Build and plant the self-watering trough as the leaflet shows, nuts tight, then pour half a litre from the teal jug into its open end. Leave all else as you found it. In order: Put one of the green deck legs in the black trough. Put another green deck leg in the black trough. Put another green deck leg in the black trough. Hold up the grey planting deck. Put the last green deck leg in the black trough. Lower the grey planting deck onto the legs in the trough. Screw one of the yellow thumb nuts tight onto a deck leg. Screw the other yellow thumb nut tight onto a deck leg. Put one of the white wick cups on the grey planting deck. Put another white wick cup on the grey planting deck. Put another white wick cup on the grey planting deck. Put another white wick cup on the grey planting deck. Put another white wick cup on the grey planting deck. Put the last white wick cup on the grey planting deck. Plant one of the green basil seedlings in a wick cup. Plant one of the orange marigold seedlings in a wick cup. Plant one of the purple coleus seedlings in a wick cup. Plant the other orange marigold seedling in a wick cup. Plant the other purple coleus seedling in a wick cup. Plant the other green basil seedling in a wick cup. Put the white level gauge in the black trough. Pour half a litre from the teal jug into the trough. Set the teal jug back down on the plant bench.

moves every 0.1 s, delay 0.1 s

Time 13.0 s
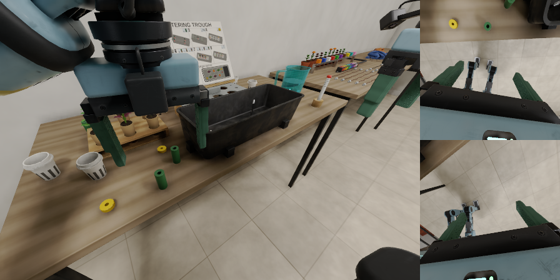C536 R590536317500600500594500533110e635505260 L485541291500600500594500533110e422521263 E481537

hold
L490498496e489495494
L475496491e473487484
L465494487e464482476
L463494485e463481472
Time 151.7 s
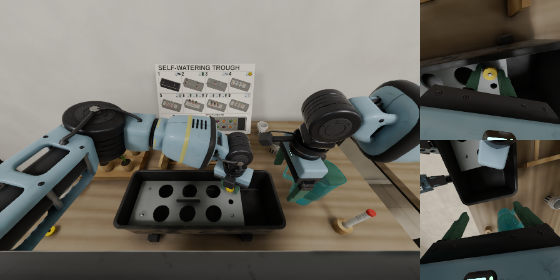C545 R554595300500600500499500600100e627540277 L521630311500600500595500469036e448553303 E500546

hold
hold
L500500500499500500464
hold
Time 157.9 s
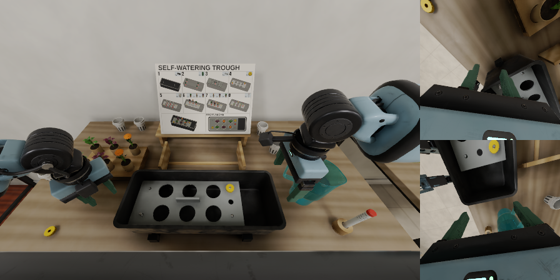C545 R554595300500600500499500600100e627540277 L421614296500600500573500569046e363543251 E500546

L461500488500481500500
L461501488500481500500
L462501490500481501500
L462501490500481501500
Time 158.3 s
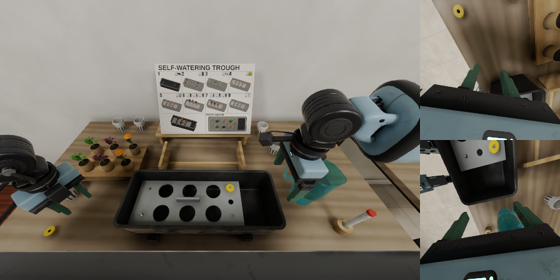C545 R554595300500600500499500600100e627540277 L404614291500600500550500587046e358546232 E500546

L463501489500481500500
L463501489500481500500
L462501489500481500500e501509470
L461501489500481500500
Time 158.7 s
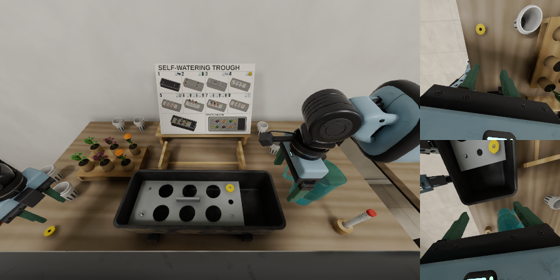C545 R554595300500600500499500600100e627540277 L388614286500600500524500597046e357549218 E500546

L462501489500481501504
L466503491500481501500e503506481
Re499496499 L473510493500481500500
L483517496500481500497e501504494
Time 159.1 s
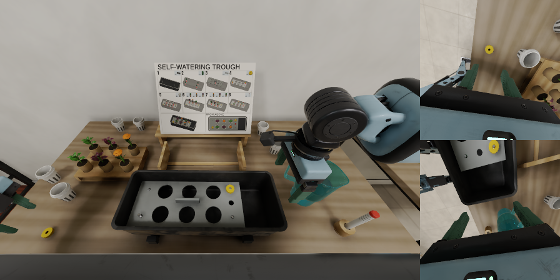C545 R554594299500600500499500600100e628539276 L373614280500600500495500600050e358550205 E500546

L491521498500482501500
L497526498499483500500
L499519501501485500500
L500518500500487500500
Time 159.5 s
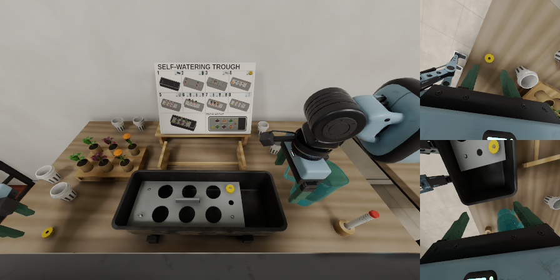C545 R554594299500600500499500600100e627539276 L369623280500600500469500595047e358552205 E500546

L500516501500489500500
L499513501500491500500
L499510501500494500500
L500505500500497500500
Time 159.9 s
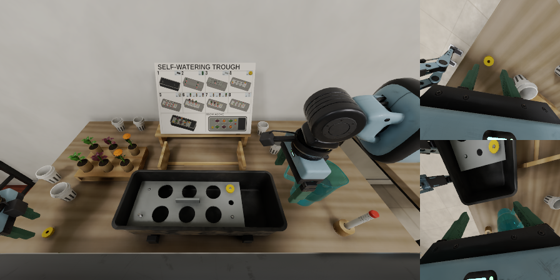C545 R554594299500600500499500600100e627539277 L369629280500600500456500590047e358551207 E500546

hold
hold
hold
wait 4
L501508500
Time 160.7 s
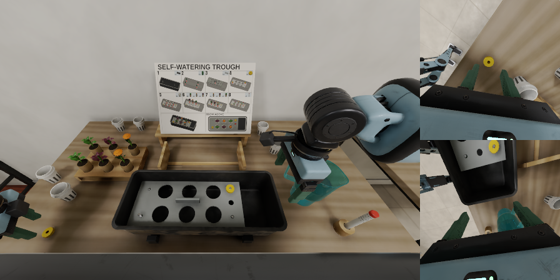C545 R554594299500600500499500600100e627539277 L369631280500600500453500589047e358551208 E500546

L501517499500500500503
L500522499
L500523499500500500497
L501522499e499495512
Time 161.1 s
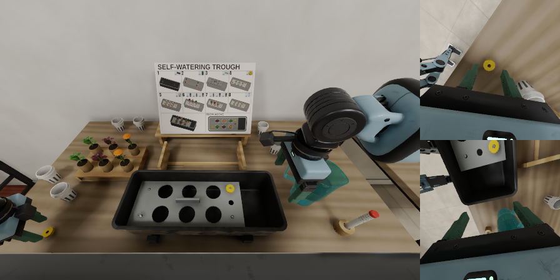C545 R554594299500600500499500600100e627539277 L369638280500600500453500588050e357551210 E500546

L501519498
L500515498
L499513498
L500506500
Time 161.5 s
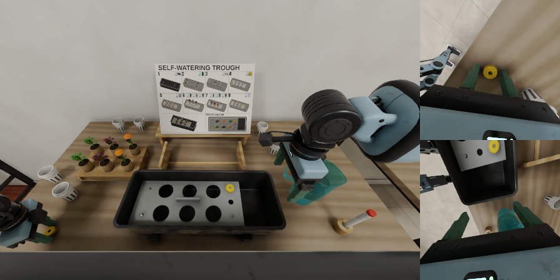C545 R554595300500600500499500600100e627539277 L370647280500600500454500589044e357550216 E500546

hold
hold
L500500500500500500460
L500500500500500500460
L500500500500500500460
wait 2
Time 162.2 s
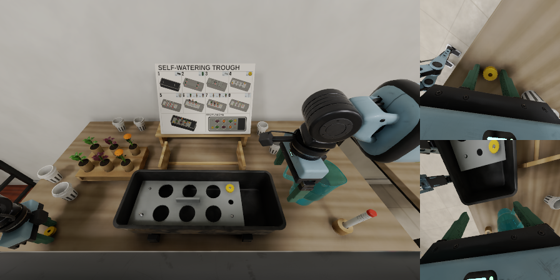C545 R554595300500600500499500600100e627539277 L369647280500600500453500588044e357550216 E500546

L500500500500500500461
hold
hold
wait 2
L500493500500496500500
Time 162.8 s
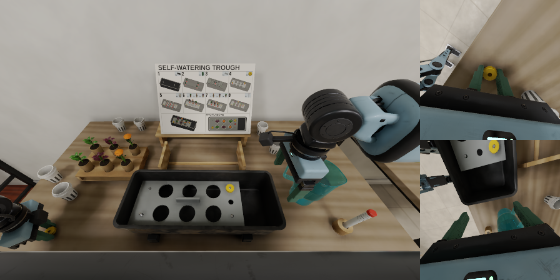C545 R554595300500600500499500600100e627539277 L370647280500600500453500588028e357550216 E500546

L500485500500491500500
L501478500500487500500
L501473500500485500500
L501469500500483500500
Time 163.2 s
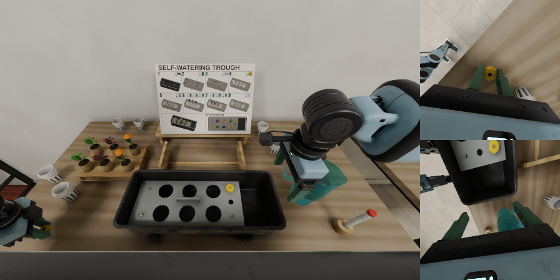C545 R554595300500600500499500600100e627539277 L370640280500600500441500581028e357550213 E500546

L501466499500481500500
L500466499500481500500
L500467500499481500500
L504470501499481500500
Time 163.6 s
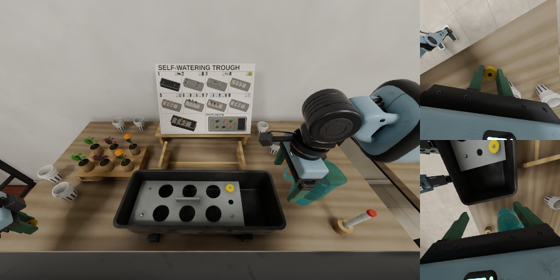C545 R554595300500600500499500600100e627539277 L370626280500600501421499562028e358550207 E500546

L507475502500481500500
L515484504500481500500
L521492505500481500500e499502509
L526496505500481500500
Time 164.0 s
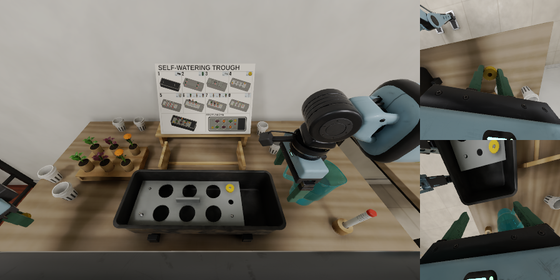C545 R554595300500600500499500600100e627539277 L375616281499600500407499537028e358549206 E500546

L527498506500480499500
L528497506500480499500
L529500504500481500500
L528499505500481500500
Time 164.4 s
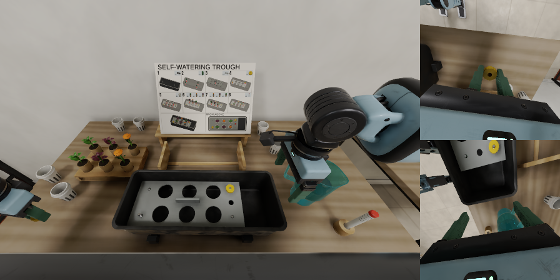C545 R554594299500600500499500600100e627539277 L386615282500600500400500508028e357549211 E500546

L528499505500481500500
L528499505500481500500
L528499505500481500500
L528499505500480499500
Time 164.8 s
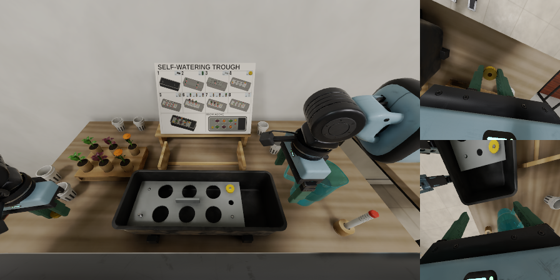C545 R554594299500600500499500600100e627539277 L398614284499600500402499480028e357548219 E500546

L528498505500480499500e502494525
L528498505500481500500
L528498506500481500500
L529501504500480500500e505496530
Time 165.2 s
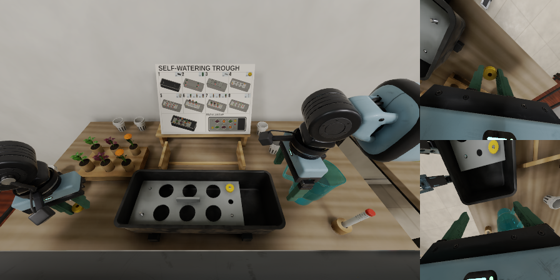C545 R554595301500600500499500600100e627539278 L410615288499600500412499453028e358547232 E500546

L530498505501480500500
L529498503500481500500
L529499500500481499500
L529500499500481499500
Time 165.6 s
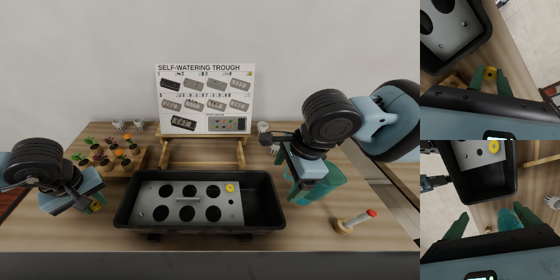C545 R554595300500600500499500600100e627539277 L423614289499600500429500430028e360545244 E500546

L530500498500481500500
L530500499500481500500
L529500499500481499500
L526500499500482499500e515497526
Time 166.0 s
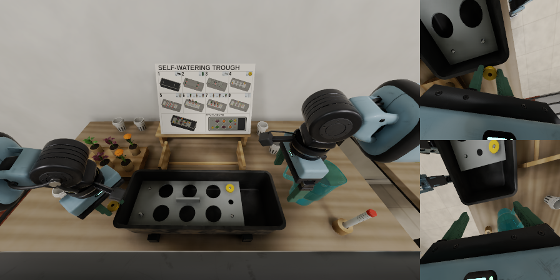C545 R554595300500600500499500600100e627539277 L436614289499600500451500413028e365545257 E500546

L523500498500484500500
L520499498500487500500
L518500499500489500500
L514500499500491499500
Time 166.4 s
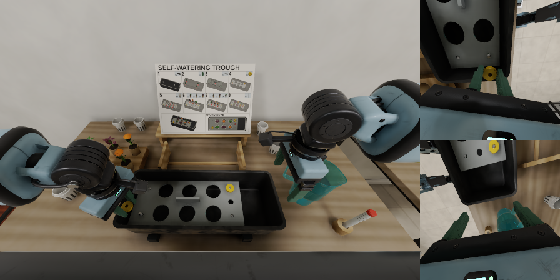C545 R554595300500600500499500600100e627539277 L445614288500600500472500404028e372544267 E500546

L509500500500493499500
L505500500
hold
hold
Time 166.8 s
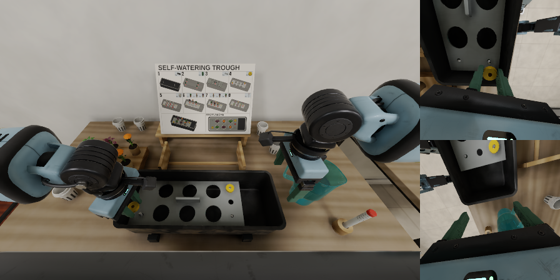C545 R554595300500600500499500600100e627539277 L449614288500600500480500402028e375544272 E500546

hold
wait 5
L499506500500500501500
L499512500
L499514501
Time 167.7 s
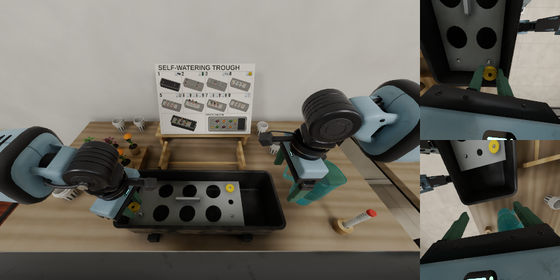C545 R554595300500600500499500600100e627539277 L449616288499600500480500402028e375545272 E500546

L499513501
L499511500
L499510500
L499510500500499500500e501501501
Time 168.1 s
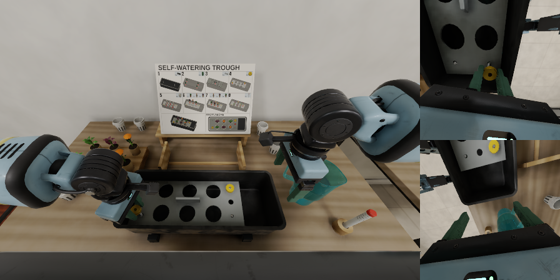C545 R554595300500600500499500600100e627539277 L448621288499600500479500402028e375548272 E500546

L500509500
L500508500500500500500
L500508500
L500507500
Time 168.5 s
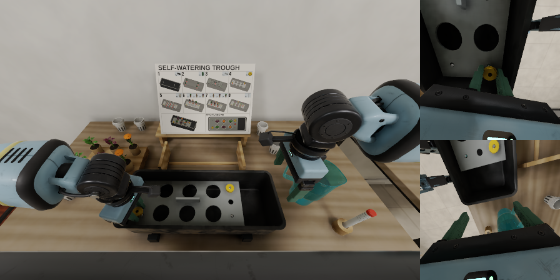C545 R554595300500600500499500600100e627539277 L448625288499600500480500402028e376549273 E500546

L500506500
L500505501
L499506500
L499504500
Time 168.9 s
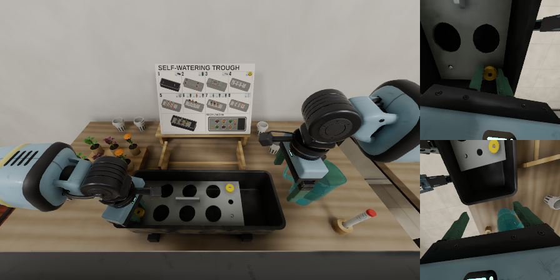C545 R554595300500600500499500600100e627540277 L448627289500600500480500402028e376550273 E500546

hold
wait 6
L499501500
L499502500
L499503499
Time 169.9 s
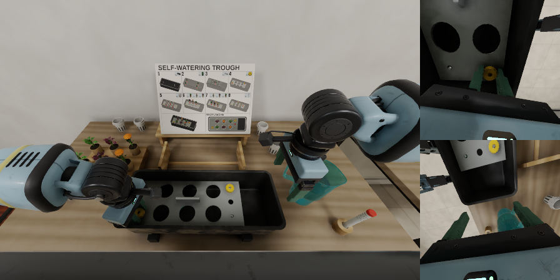C545 R554595300500600500499500600100e627539277 L448628289500600500480500402028e376551273 E500546

L499503499
L499503500
L499503500
hold
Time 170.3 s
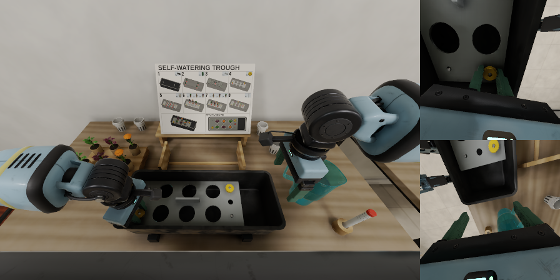C545 R554595300500600500499500600100e627540277 L448629288500600500480500402028e376551273 E500546

hold
L499502500500517500500
L499502500500535500500e502495503
L499502501500542500500
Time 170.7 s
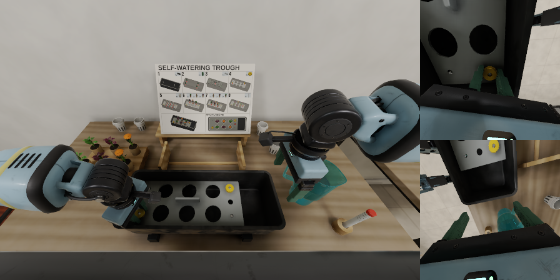C545 R554595300500600500499500600100e627539277 L448629288500600500464500407028e376551273 E500546

L500502501500543500500
L500502501500543500500
L500502501500543500500e503493503
L500502501500543500500
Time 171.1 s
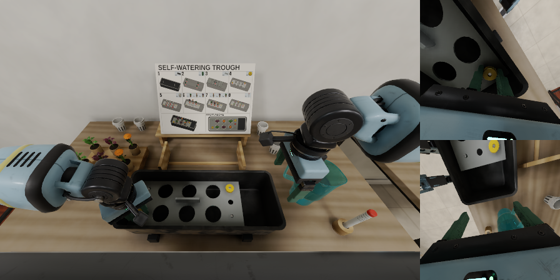C545 R554595300500600500499500600100e627539277 L448629288500600500416500445028e376549274 E500546

L500502501500543500500
L500502501500543500500e503495504
L500502501500543500500
L500502501500543500500
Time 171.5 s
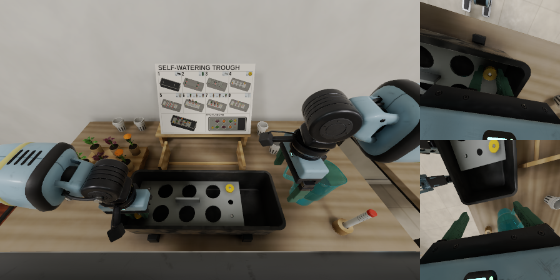C545 R554595300500600500499500600100e627539277 L448629288500600500400500505028e377546275 E500546

L500502501500543500500e504494503
L500502501500543501500
L500502501500543501500
L500502501500543500500e505494504
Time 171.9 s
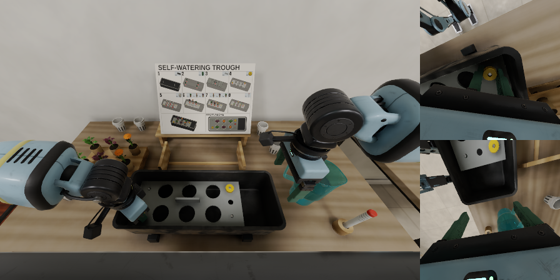C545 R554595300500600500499500600100e627539277 L448629288500600500422500563028e378543276 E500546

L501502501500543500500
L501502501500543501500
L501502501500543500500e500504500
L501502500500543500500
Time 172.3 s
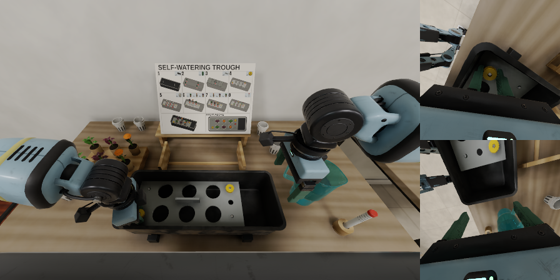C545 R554595300500600500499500600100e628539277 L448629288499600500474500596028e379541276 E500546

L501502500500543500500
L501502500499543500500
L501502500499543500500e501503500
L501502500500543500500
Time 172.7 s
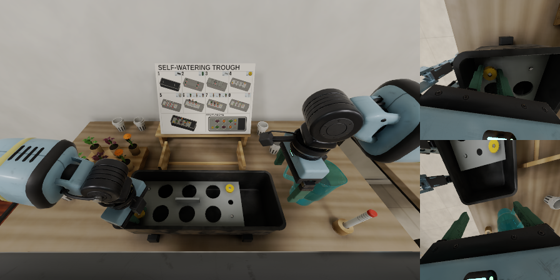C545 R554595300500600500499500600100e627539277 L448629288499600500535500594028e379541277 E500546

L501502500499543500500
L501502500499543500500
L501502500499543500500e499505500
L500502500499543500500
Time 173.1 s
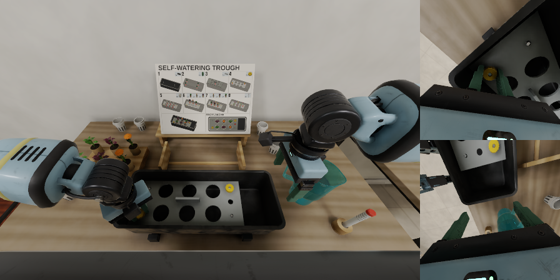C545 R554595300500600500499500600100e627540277 L448629289500600500584500555028e379542277 E500546

L500502500499543500500
L500502499500543501500
L500502499500543500500e501501501
L500502499499543500500e500504500
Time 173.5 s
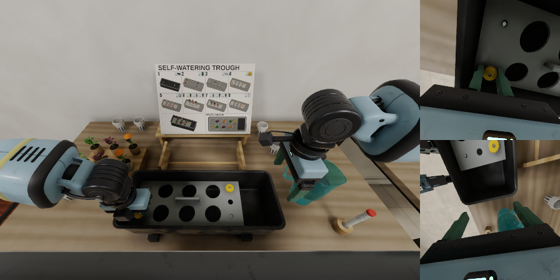C545 R554595300500600500499500600100e627539277 L448629289500600501600500495028e379542277 E500546

L500502499499542501500
L500502499499542501500
L500502499499543500500
L500502499500543500500
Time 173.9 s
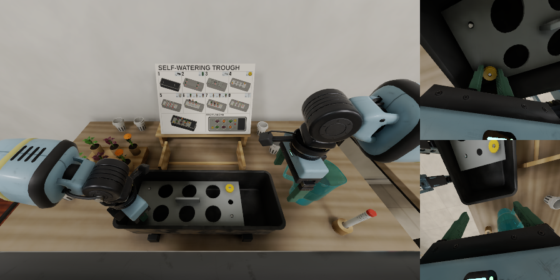C545 R554595300500600500499500600100e627539277 L448629289500600500578500438028e379542277 E500546

L499502499500540501500e505493504
L499502500500525501500
L499502500500510501500
hold
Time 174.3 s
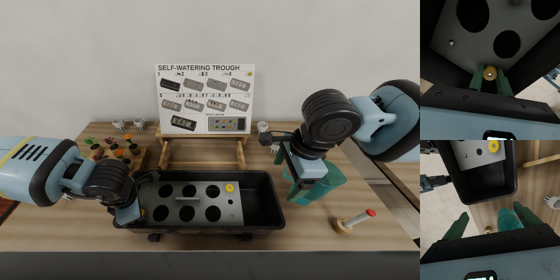C545 R554595300500600500499500600100e627539277 L448630289500600500543500410028e380540278 E500546

hold
L499502500500500500514
L499502500500500500508
hold
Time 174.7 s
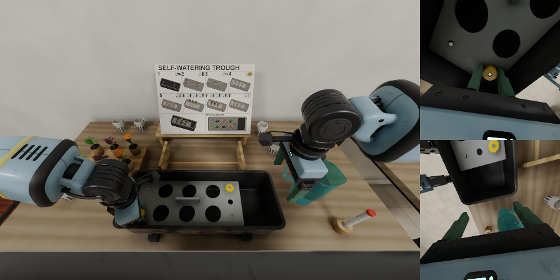C545 R554595300500600500499500600100e627540277 L448630289500600500542500409039e380540277 E500546

L500500500500500501500
L500500500500496501500
L500500500500477500500
L500500500500457500500
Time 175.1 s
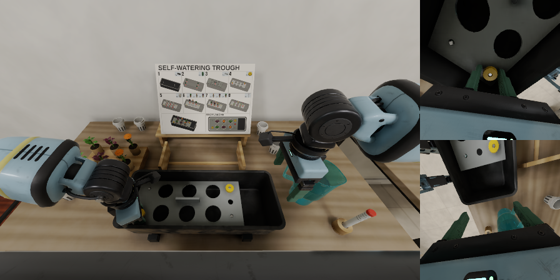C545 R554595300500600500499500600100e627539277 L448630289499600500547500412036e380540278 E500546

L500500500500448500500e497507498
L500500500500446500500
L501499500501446500500
L500499500501446500500e497507497
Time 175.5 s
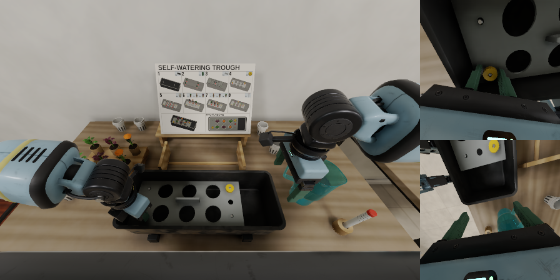C545 R554595300500600500499500600100e627539277 L448630288499600500595500469036e379543276 E500546

L500501500500446500500
L500501500500445500500
L500500500500445500500e498506497
L500500500501446500500
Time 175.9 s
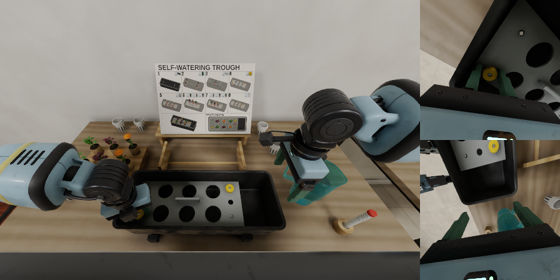C545 R554595300500600500499500600100e627539277 L448630288499600500588501548036e378547275 E500546

L500500500501446500500
L499501499500445500500e497507497
L500500500500445500500
L501500500501446500500
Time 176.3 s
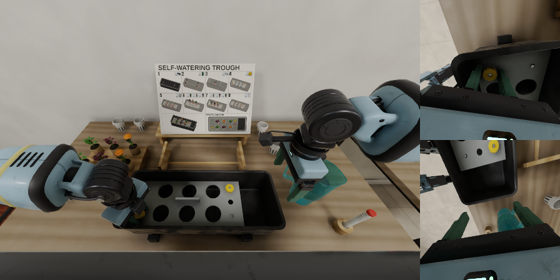C545 R554595300500600500499500600100e627539277 L448630288499600500526500597036e377549274 E500546

L500500500501446500500e498506497
L500500500500446500500
L500500500500446500500
L500500500501446500500e499506497
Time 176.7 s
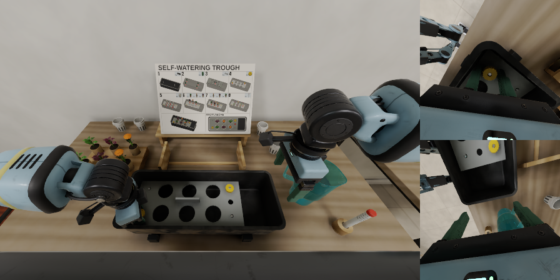C545 R554595300500600500499500600100e627539277 L448630288499600500449500586036e376552273 E500546

L500500500501446500500
L500500500500445500500
L500501500500445500500e499506498
L500500500500446500500
